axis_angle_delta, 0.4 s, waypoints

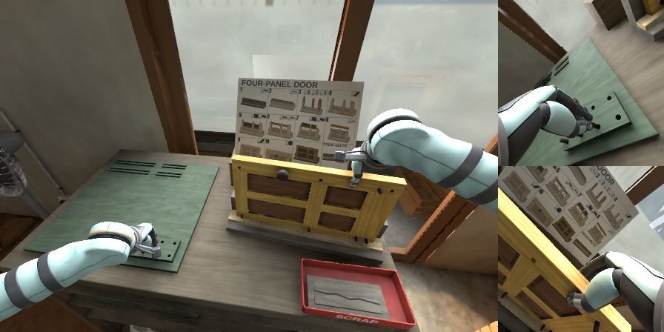R 557 -122 1095, -1 -1 -100, 100 -1 -1, 16, tips 12 23 104, 19 51 105, 5 52 105. L 364 376 904, 1 0 -100, -92 -38 -1, 0, tips 13 -33 104, 20 -43 106, 5 -48 105. Base. Head 14 36. Camera 106 22 1461, 76 20 -62, 25 -97 -1

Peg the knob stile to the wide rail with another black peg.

right position: 0.0 0.0 -0.1; rotation: 0.43 0.74 -0.52 0.1; gripper: 0.1; thumb: 0.4 2.3 -0.8; index: -0.1 -1.2 -0.4; middle: 0.0 -1.0 -0.4
left position: 0.9 -2.2 4.2; rotation: 0.52 -0.63 -0.58 4.2; thumb: 0.0 -0.4 -0.1; index: 0.0 0.1 0.0; middle: 0.1 0.2 -0.1
base: 0.0 0.0 0.0
